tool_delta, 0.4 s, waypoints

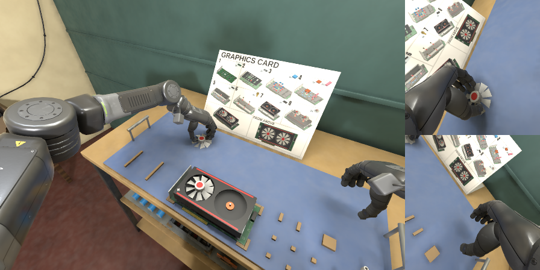R 338 395 215, 0 100 0, 14 0 99, 63, tips 15 8 125, 21 85 126, 4 86 126, -12 86 122, -27 88 109. L -11 479 509, 0 100 0, -97 0 -26, 43, tips 15 -18 125, 21 -76 125, 4 -76 126, -12 -76 122, -28 -79 109. Base. Camera 516, -1 68 74, 100 2 0

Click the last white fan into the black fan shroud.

R501500500500500500501t500500500i500501500m500500500r500500500l500500500 L499500505500500500498t500497500i500502500m500502500r500502500l500503500 B500500500
